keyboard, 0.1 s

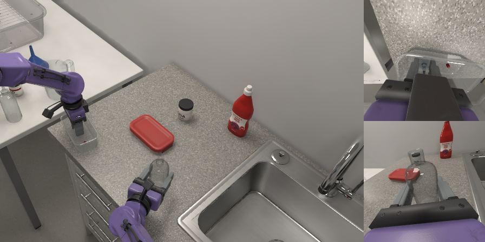R 9 900 621, 39 17 91, 92 0 -39, 60. L -291 956 832, 0 100 0, 53 0 -85, 28. Camera 975, 6 73 68, 100 -8 0

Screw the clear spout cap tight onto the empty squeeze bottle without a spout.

R> a2 r4 w1 x10 L> r6 x10
